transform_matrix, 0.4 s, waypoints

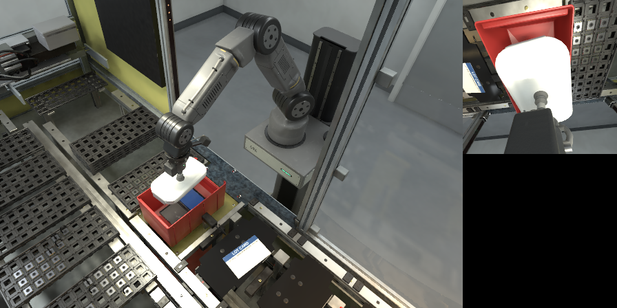R 548 -33 149, 0 -1 -100, 11 -99 1, 0. Base. Camera 887 472 922, -50 -45 -74, -70 71 4
matrix: 0.994 0.106 0.001 0.548 0.106 -0.994 -0.005 -0.033 0.001 0.005 -1.000 0.149; gripper: 0.000
base: 0.000 0.000 0.000

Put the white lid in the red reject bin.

matrix: 1.000 0.006 0.004 0.543 0.006 -1.000 0.003 -0.021 0.004 -0.003 -1.000 0.136
